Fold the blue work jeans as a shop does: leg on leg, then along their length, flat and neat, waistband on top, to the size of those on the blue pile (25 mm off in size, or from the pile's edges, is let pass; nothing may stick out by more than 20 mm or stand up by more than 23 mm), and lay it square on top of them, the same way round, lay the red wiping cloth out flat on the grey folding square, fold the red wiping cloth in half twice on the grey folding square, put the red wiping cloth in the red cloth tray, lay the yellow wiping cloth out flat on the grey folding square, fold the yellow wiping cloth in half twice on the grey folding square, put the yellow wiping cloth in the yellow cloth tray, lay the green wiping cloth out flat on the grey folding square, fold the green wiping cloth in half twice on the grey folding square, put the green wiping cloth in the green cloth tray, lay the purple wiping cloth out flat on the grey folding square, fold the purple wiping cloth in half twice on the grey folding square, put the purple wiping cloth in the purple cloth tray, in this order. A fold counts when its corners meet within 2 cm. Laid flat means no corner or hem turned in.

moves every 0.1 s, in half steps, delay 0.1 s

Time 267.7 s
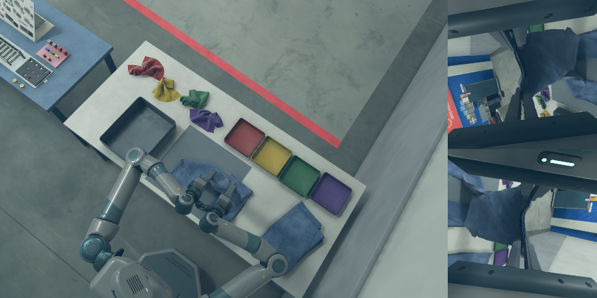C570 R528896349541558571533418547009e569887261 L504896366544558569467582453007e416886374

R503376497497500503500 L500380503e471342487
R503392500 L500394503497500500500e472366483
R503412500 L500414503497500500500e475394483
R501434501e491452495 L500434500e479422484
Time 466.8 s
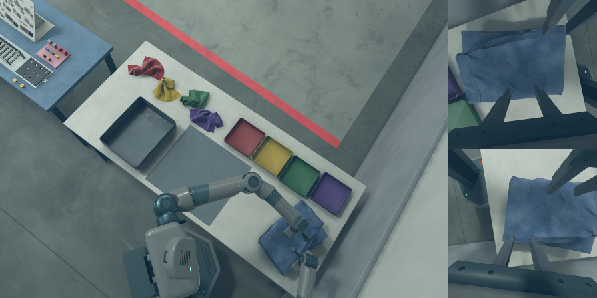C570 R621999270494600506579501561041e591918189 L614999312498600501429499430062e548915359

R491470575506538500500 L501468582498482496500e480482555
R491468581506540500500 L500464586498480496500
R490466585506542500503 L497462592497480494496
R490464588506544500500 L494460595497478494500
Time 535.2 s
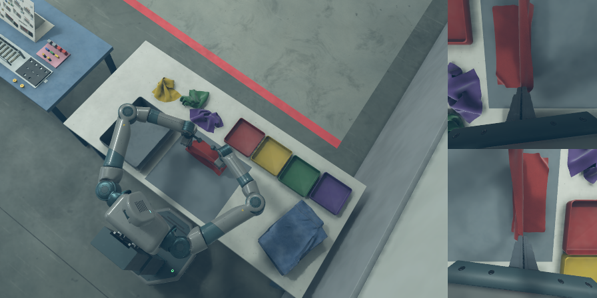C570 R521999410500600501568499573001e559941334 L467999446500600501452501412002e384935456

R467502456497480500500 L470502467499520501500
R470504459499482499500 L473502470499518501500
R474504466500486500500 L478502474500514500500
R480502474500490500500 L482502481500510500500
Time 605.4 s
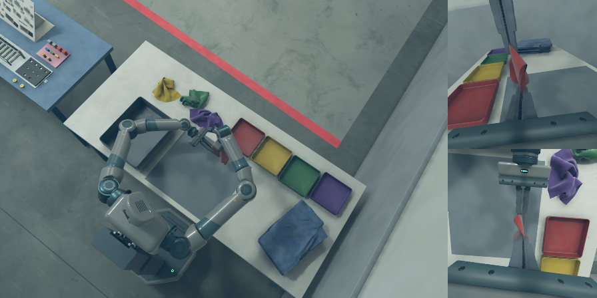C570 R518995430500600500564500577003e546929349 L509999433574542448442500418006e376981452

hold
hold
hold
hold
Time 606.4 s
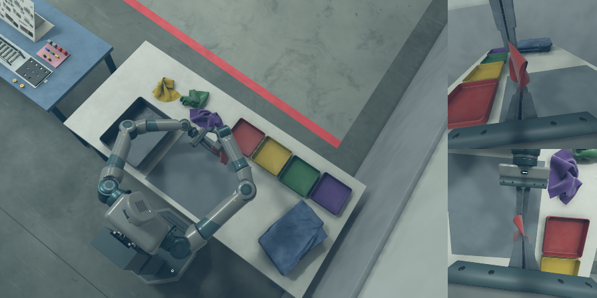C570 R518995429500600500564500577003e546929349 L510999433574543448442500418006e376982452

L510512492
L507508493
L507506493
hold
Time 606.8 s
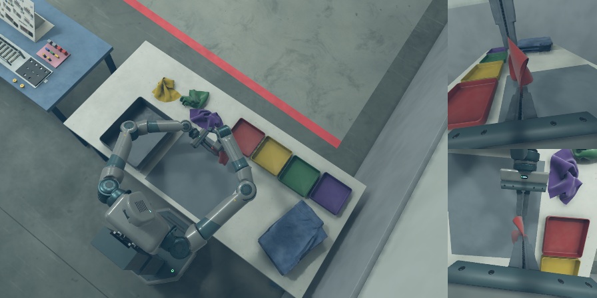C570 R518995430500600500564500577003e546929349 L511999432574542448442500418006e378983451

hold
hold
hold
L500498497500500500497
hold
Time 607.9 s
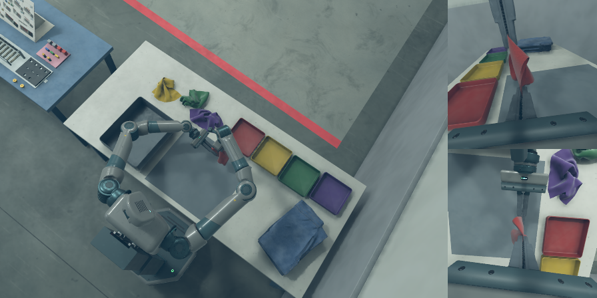C570 R518995429500600500564500577003e546929349 L511999432574542447442500418004e378984451

R495498490 L475496501496496507500
R494498486 L472496498495496509500
R492498485 L473496494493496510500
R491498481 L474500487493496510500
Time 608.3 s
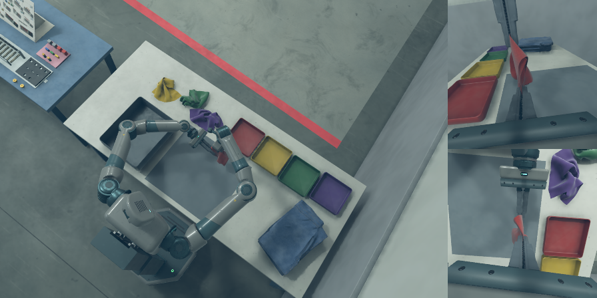C570 R517995429500600500564500577003e547929349 L508999432574543448444497417004e375981452

R486498477 L475500477493496510500
R482500470 L470500465493496510500
R476500461 L465500452492496509500
R470502456 L459502444492494509500
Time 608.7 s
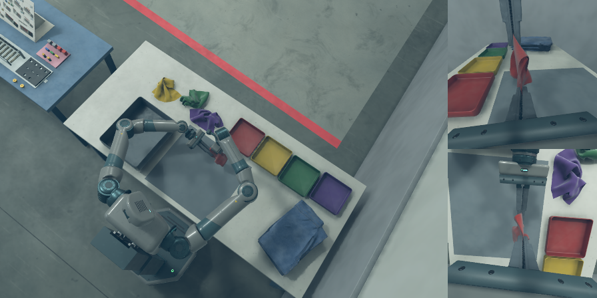C570 R516995426500600500564500577003e548929347 L504999430573545448446491416004e372979453

R465504449e515498481 L456502438492494509500e465480506
R464506448 L453504433492494512500
R465506446 L453506433492494512500
R468508449 L456506435491494513500
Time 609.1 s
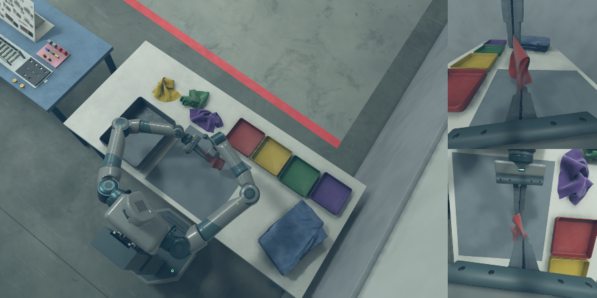C570 R511996419500600500564500577003e551928344 L498999421572547449450485415004e366976454

R470512453 L458508440489494515500
R471516457 L459508441488494516500
R473518459 L458510440485492519500e492466509
R474522460e508508491 L458512440484490521500
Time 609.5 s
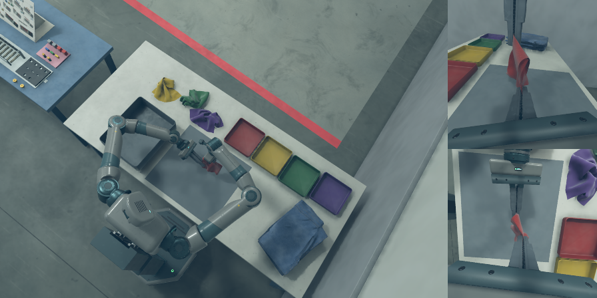C570 R506998412500600500564500577003e553929341 L491999412570550449454477414004e362971455

R476526461 L456512438483488525500
R479528464 L459512438481488526500
R479530467 L460512440481488526500
R480528471 L464512445483488525500
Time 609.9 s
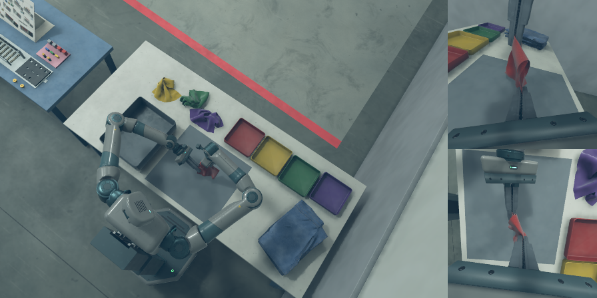C570 R502999406500600500564500577003e554930340 L485999403567553449463464414004e361964457

R482526475 L468510452485490522500
R486520479 L473508462488492519500
R489516485 L480506471491494513500
R494510489 L488504481
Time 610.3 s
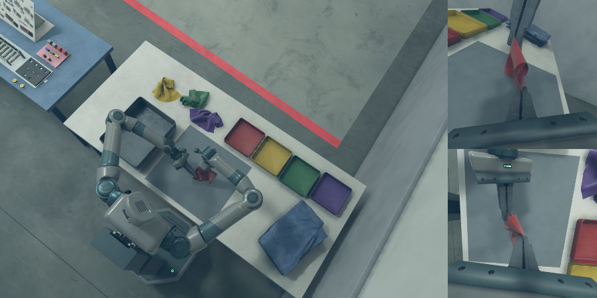C570 R499999402500600500564500577003e555933339 L480999395564557448473453416004e364957458

hold
R498500496
hold
hold
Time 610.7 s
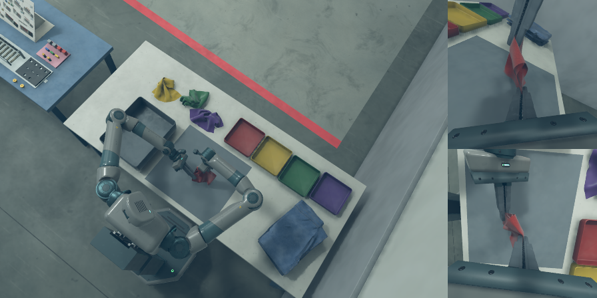C570 R498999401500600500564500577003e555934339 L478999393563557447476450417004e365955458

R501506501 L500506497497498503500
R504514504 L500512500497498506500
R509524511 L503518503495496509500
R512526516 L505518510493496510500
R516528530 L507516520491494513500
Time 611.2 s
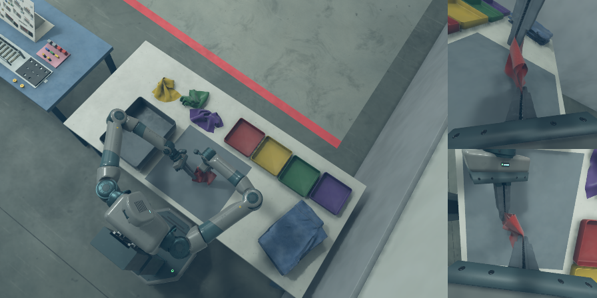C570 R499999402500600500564501577003e555935339 L479999394562558447478448417004e365956458

R519526542 L507516531489492515500
R519528550 L507512539488490516500
R520528556 L509512543487490518500
R521530557e480520528 L510510542487490518500
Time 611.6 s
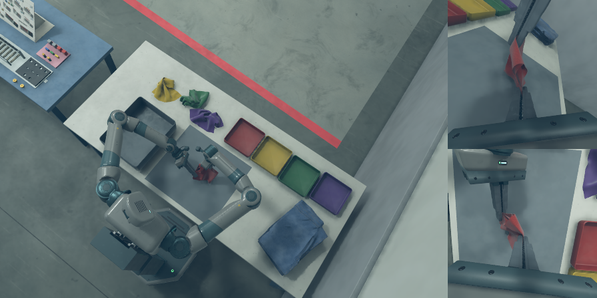C570 R501999409499600499564501577003e553938342 L480999399559560446486442420004e365959457

R520532556500500500500 L512510538487490518500e514512499
R521534551499500501500 L511512535485490519500
R521534549497500503500 L513512536485490519500
R520536546496500504500 L511516535485490522500
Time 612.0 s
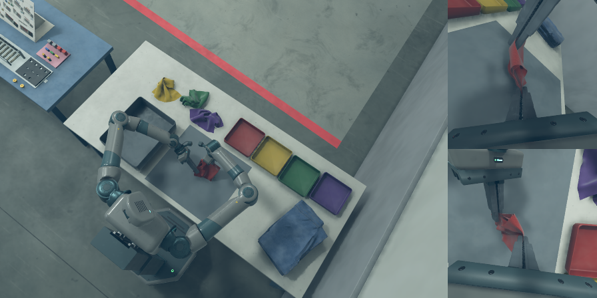C570 R504999418499600498564502577003e550941347 L482999405556562445496435424004e366962457

R522538544496500504500 L513516533485488522500
R519538542496500504500 L511514529485488522500
R517538537494500503500 L510512528485488522500
R514538535494500503500 L510512528487490520500
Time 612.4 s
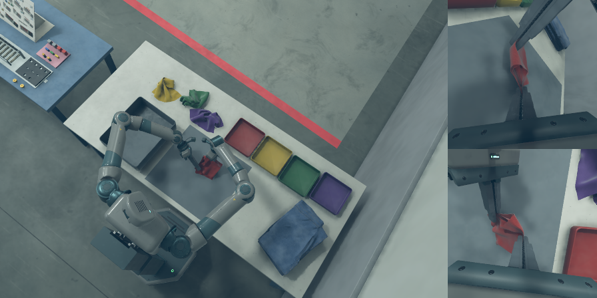C570 R508999425496600495563507577003e547946351 L484999411552563443509429430004e370963457

R514538532494500503500 L508512527485490522500e531502499
R514538529494500503500 L508512524485490522500
R514536526 L507510522487488520500
R514534523497500503500 L507508520487490518500
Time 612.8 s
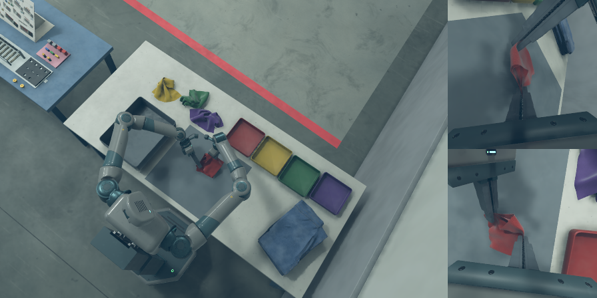C570 R510999430493599491563511577003e542951356 L485999415548564440520426436004e374963457

R514530523497500503500 L505506518488490516500
R512528522494500503500 L506506517489492515500
R511526521494500503500 L505506515491492513500
R509520517496502502500 L505504513492494512500
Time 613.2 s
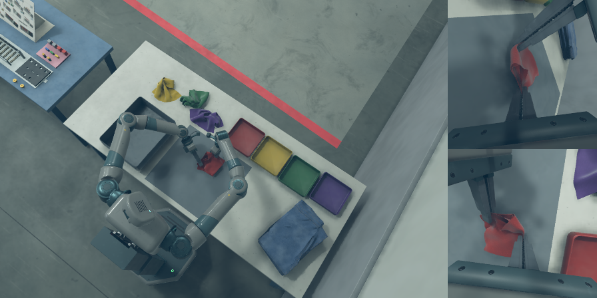C570 R512999434491599488563515577003e538956359 L487999419546564438530424443004e377964456

R508514512496502502500 L505504510495496509500
L502500504496498507500
R504502501500500500500
L499498499
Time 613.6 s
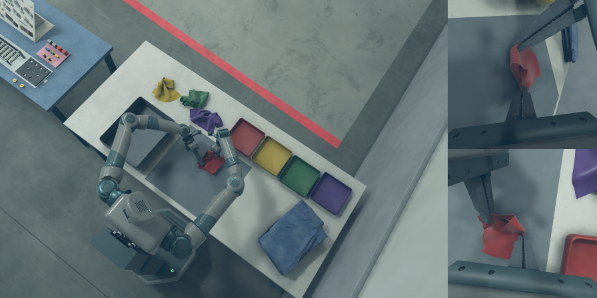C570 R512999436489598485563518576003e534958363 L488999420544564437535423446004e380964456

hold
hold
R504498498503500497509
R504496498503500497521
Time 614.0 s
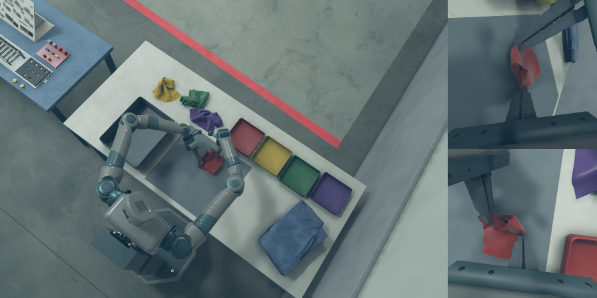C570 R512999436489598486562518576008e534958363 L488999420543564437535423446004e380964456

R503494497504500496500
R503490497507500495500
R504484496513502501500
R504476493519504509500e545488463
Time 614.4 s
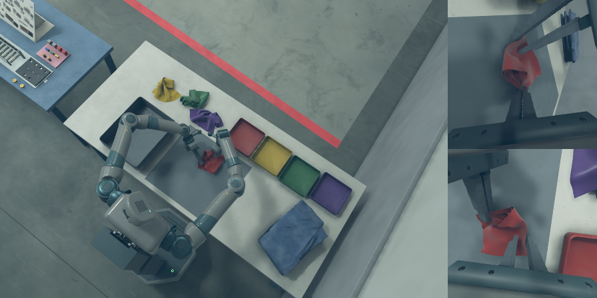C570 R513999436491599488563515576024e535958362 L487999420543564437535423446004e380964456

R506466487526506516500
R506458484535508521500
R506456481538508524500
R503462479539508525494
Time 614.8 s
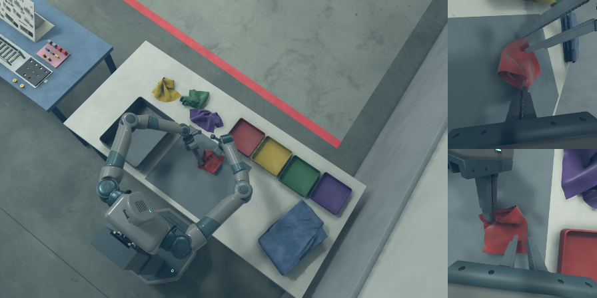C570 R514999435484599503564508576024e544956353 L487999420543564437535423446004e380964456

R496476475538508527500
R490490469537508525490
R484504461537510525500
R480510454537510525496
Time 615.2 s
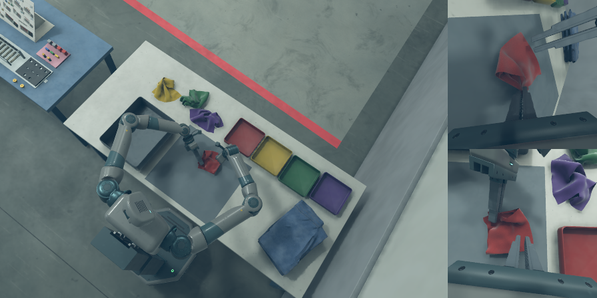C570 R514999431472593524567501574012e557959336 L487999420543564437535424446004e380964456

R475516450535510524500
R474516452532508521494
R475514459525506517500
R480510468519504512500e513528441
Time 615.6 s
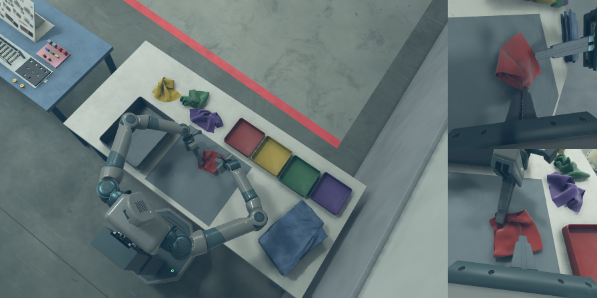C570 R510999424463583542571496570000e564967319 L488999420543564437535424446004e380964456

R485504481512504508500
hold
hold
hold
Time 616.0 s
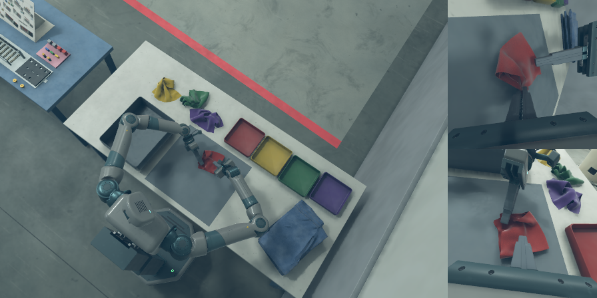C570 R508999421461579548573494568000e566970311 L488999420543564437535424446004e380964456

hold
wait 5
L499498499500500500515
L499498499500500500506
hold
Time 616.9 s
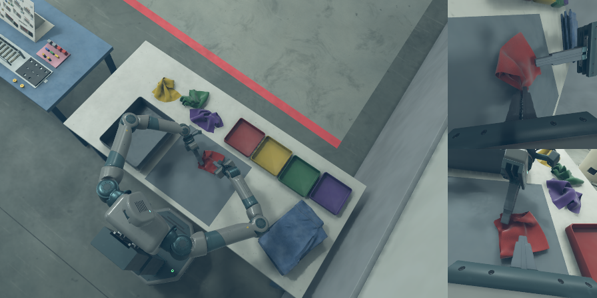C570 R508999421461578548573495568000e566970311 L488999420543564437535424446012e380964456

R499498501
hold
hold
R499498499
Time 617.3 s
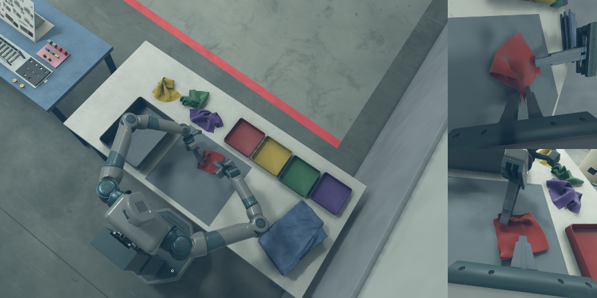C570 R508999421461578548573495568000e566970311 L488999420543564437535423446016e380964456

hold
L497496497501500499510
L496496499
L492496500503500500504
